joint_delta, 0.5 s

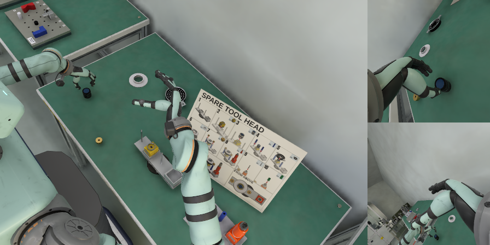R joints 43 56 -16 129 -93 36 -112, 377 -55 518, -31 95 -2, 95 31 9, 81, tips 13 -10 103, 18 89 104, 3 90 105. L joints -5 51 1 106 70 -66 16, 398 413 71, 0 0 -100, -98 21 0, 43, tips 13 -12 104, 20 -67 105, 5 -67 105. Torso joints 326. Base. Camera 92 -428 1080, 42 36 -83, 75 -66 10

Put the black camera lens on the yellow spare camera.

L497482489479480525476501t500500500m500499500 B500500500
